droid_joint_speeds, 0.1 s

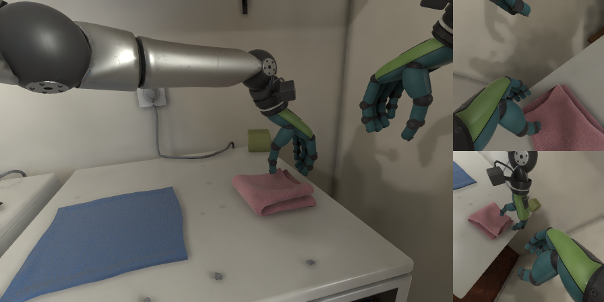R joints 77 19 -67 52 87 -63 -30, 723 -84 157, 0 1 -100, 56 83 1, 42, tips 15 18 124, 21 76 125, 4 75 125, -13 76 122, -27 78 109. L joints 74 8 -73 32 77 -59 -22, 739 89 45, -12 15 -98, -73 65 19, 60, tips 15 -9 124, 21 -84 125, 4 -84 125, -12 -85 122, -27 -87 109. Camera 254 -90 269, 77 55 -33, 56 -82 -6

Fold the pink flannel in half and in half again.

[0.00, 0.00, 0.00, 0.01, -0.01, 0.00, 0.01, 0.56, 0.000, 0.000, 0.000, 0.000, 0.000, 0.000, 0.000, 0.000, 0.000, 0.000, 0.000, 0.000, 0.000, 0.000, 0.000, -0.03, -0.08, -0.04, -0.07, -0.07, 0.04, 0.06, 0.37, 0.000, 0.000, 0.000, 0.000, 0.000, 0.000, 0.000, 0.000, 0.000, 0.000, 0.000, 0.000, 0.000, 0.000, 0.000]
